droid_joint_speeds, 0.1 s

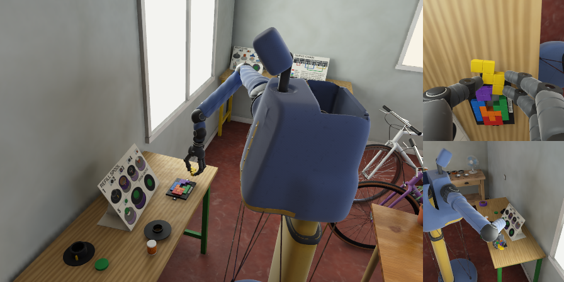R joints 64 84 -100 130 -54 -26 -26, 431 -462 78, 12 6 -99, -88 46 -8, 35, tips 0 -30 176, 15 28 178, -15 27 178. Torso joints 887. Base. Camera 271 1143 1230, 3 -86 -50, -100 -6 5

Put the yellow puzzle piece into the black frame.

[0.00, -0.11, 0.01, 0.01, -0.07, -0.02, -1.23, 0.86, 0.000, 0.000, 0.000, 0.000, 0.000, 0.000, 0.000, 0.000, 0.000, 0.002, 0.000, 0.000, 0.00]
